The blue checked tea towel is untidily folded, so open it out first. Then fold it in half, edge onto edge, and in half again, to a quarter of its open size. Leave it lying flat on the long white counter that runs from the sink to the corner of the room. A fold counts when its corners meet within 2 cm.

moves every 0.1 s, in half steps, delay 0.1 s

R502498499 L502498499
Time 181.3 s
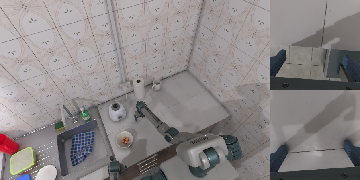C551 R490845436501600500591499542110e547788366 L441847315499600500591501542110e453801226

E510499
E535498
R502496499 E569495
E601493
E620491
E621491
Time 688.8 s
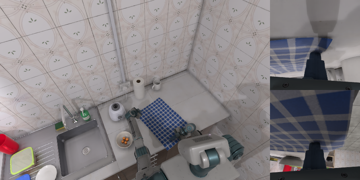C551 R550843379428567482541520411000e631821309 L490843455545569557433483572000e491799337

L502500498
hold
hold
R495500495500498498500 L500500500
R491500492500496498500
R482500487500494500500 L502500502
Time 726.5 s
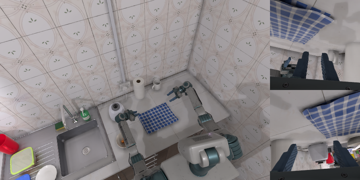C551 R558820475423561482516492402070e617790394 L483819436565556551433511574025e481806325

hold
R498498498506496501500 L500496498505504505500
R500498500514492502497 L500496498511508508505
R500498502523486506507 L500498500518514515500
R502500502529480507505 L498500500523518520503
R502500502535476508500 L498502502526522523500
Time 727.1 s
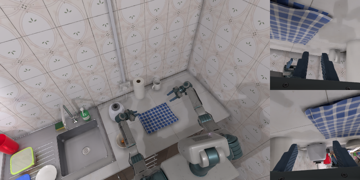C551 R558820475423561483522501403067e617790394 L483819436565557551437501578030e481806325

R502502502537474509506 L497502504528524525500
R501502504537474509500 L497504504530524526500
R501502504537474509500 L497504504530524526500
R499502504537474509500 L498504502530524526500
R499502504537474509496 L497504504530524526504
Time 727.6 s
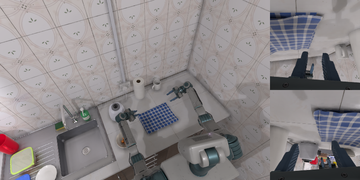C551 R558821477422560484538526411063e618790395 L482820437563558552452476585028e481805326

R499504504537474509500 L497504504530524526500
R497504504537476509500 L495504503530526526505
R497506504537476509500 L495506505530526526500
R497506504539476509496 L495506505530526528500
R497506506539476507500 L495508505530524528500
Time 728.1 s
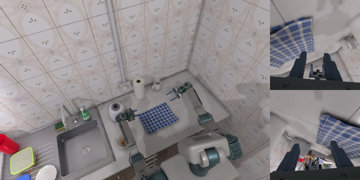C551 R558822478420559486550551430055e617790395 L481822439561559553476451583033e481805326

R497506506539476507500 L495510505528524527504
R497508504539476507500 L495512505528524525500
R497510504539476507496 L495512507528526525500
R497512504537476507500 L495512507528526525500
R495512503537476507500 L495514507528526527500
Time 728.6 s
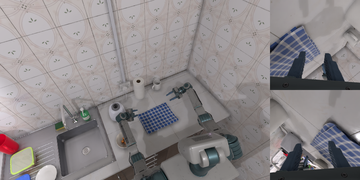C551 R557824479419558488556568452051e617790395 L480824440560560554497435576037e481804327

R495512503537476507500 L495516507530526528500
R495514503539476507496 L495518507530526528504
R497516504539476507500 L497522508530524526500
R498520502539476507500 L496524509528524525505
R498524502539476507500 L496528509528524525500
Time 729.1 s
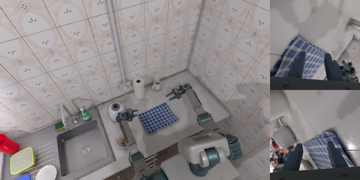C551 R557828480418556490557580483047e616789396 L479829443558560555524423559042e481804328

R496528501537478507497 L498530512528526525500
R496530501533480506507 L498534510524522523500
R494532499528484503500 L500536510521518518500
R494530497520490502500 L501534508512512512500
R492526497 L501528506507506507500
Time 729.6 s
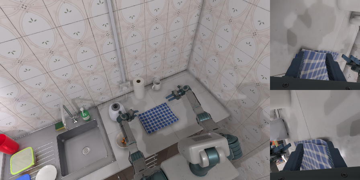C551 R556834481417555491555583505044e614788397 L479836445557560556540420544042e481803329

R494518497504498501500 L500518502
hold
hold
hold
hold
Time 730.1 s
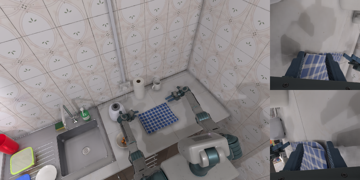C551 R555837481417555491555583507044e613787397 L479838446557560556542420543042e481802330

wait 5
R499496494
hold
hold
hold
hold
R498496498 L500498498
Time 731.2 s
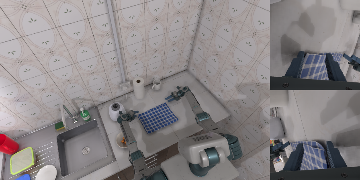C551 R555837481417555491555583507044e613788397 L479838446557560556542420543042e481802330

R496496497 L502500498498500502500
R493498495 L504502501497500504500
R491502494 L504504501495500505500
R489502494 L504504503495500507500
R489502494 L504504503493500507500
R489500494 L506504503493500507500
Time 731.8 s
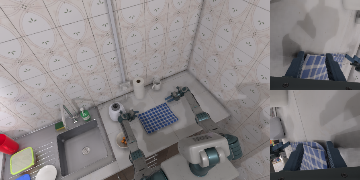C551 R554838480417555491555583507044e612788397 L480840446555564554545423546042e482801331

R489500492 L506504503493500507500
R489500492 L508502501495500507500
R489500492 L508502501
R489498494 L508502501
R489498494 L508502503
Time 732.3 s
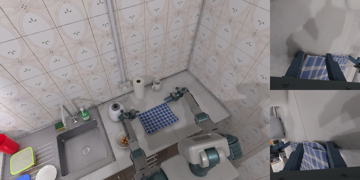C551 R552838479417555491555583507044e611789396 L481840447552568552548426548041e483800333

R487498494 L508502503
R487498494 L509502506
R487498496 L509502506
R487500496 L511502508
R489500496
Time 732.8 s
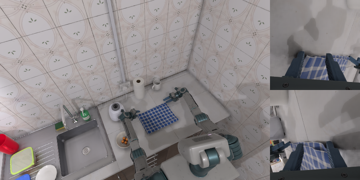C551 R549838479417555491555583507044e610789396 L482840448552568552548427548041e484800334

R489498496 L509500506
R489496496 L509498506
R489494496 L509496506
R492492497 L507494505
R497490495 L506492503
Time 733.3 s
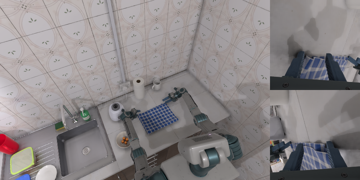C551 R548838478417555491555583507044e609790395 L484840449552568551548427548042e485799335

R499490496
L500492498
hold
hold
hold
